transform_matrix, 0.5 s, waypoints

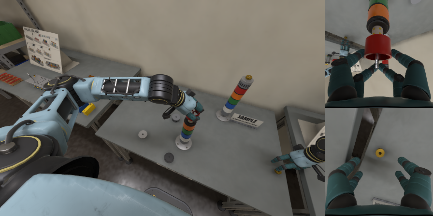R 514 -454 74, 1 0 -100, -46 89 -1, 80, tips 19 -48 131, 19 48 131, -19 48 131, -19 -48 131. L 464 33 321, 51 -47 -72, 67 74 -1, 49, tips 19 31 131, 19 -35 131, -19 -6 130, -19 5 130. Base. Camera 124 30 711, 57 26 -78, 41 -91 0
right matrix: -0.889 -0.458 0.006 0.514 -0.458 0.889 -0.003 -0.454 -0.004 -0.006 -1.000 0.074; gripper: 0.080; thumb: 0.019 -0.048 0.131; index: 0.019 0.048 0.131; middle: -0.019 0.048 0.131; ring: -0.019 -0.048 0.131
left matrix: -0.533 0.674 0.511 0.464 0.480 0.738 -0.473 0.033 -0.696 -0.007 -0.718 0.321; gripper: 0.049; thumb: 0.019 0.031 0.131; index: 0.019 -0.035 0.131; middle: -0.019 -0.006 0.130; ring: -0.019 0.005 0.130
base: 0.000 0.000 0.000

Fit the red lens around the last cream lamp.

right matrix: -0.889 -0.458 0.006 0.514 -0.458 0.889 -0.004 -0.454 -0.003 -0.007 -1.000 0.074; middle: -0.019 0.048 0.132; ring: -0.019 -0.047 0.131
left matrix: -0.534 0.674 0.510 0.463 0.481 0.738 -0.473 0.033 -0.696 -0.007 -0.718 0.290; gripper: 0.035; thumb: 0.019 0.017 0.128; index: 0.019 -0.013 0.126; middle: -0.019 0.012 0.121; ring: -0.019 -0.013 0.120
